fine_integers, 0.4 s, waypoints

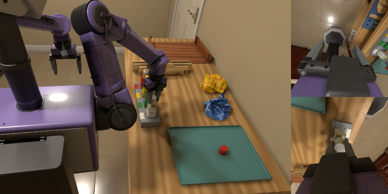R 299 -421 155, 0 0 -100, -33 94 0, 32. L 421 -41 249, 0 0 -100, 0 -100 0, 94. Base. Camera -415 -202 801, 74 -19 -65, -18 -98 8
29932,-42077,15507,5322,-30962,21,3218,42068,-4066,24913,-31415,3,-16,9400,0,0,0

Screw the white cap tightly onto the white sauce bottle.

30043,-42021,15373,-2143,-31380,1,2414,42214,-4148,24877,-31420,7,-16,9400,3,7,0
